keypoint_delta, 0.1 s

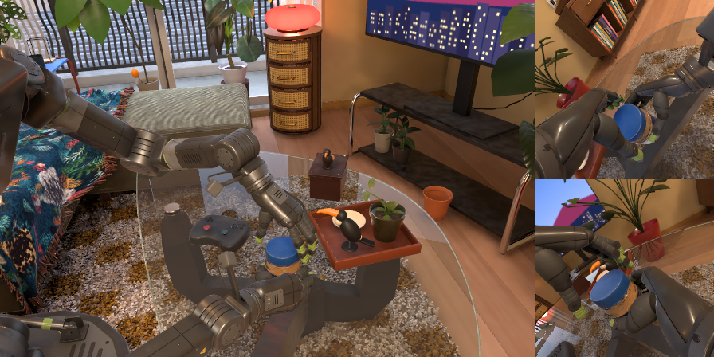R -6 621 674, 6 34 94, 100 -1 -6, 69, tips 15 6 125, 21 90 126, 4 90 126, -13 90 122, -27 86 110. L -6 568 678, 0 100 1, -84 -1 55, 96, tips 15 10 124, 21 -105 124, 4 -103 125, -12 -103 122, -27 -99 105. Camera 680, -3 51 86, 100 6 0

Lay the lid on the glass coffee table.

R500500500515500499485501500t503548488i499471497m500485498r500492500l500500500 L500500501545500538453498457t500500501i500502501m500500501r500500500l499497498
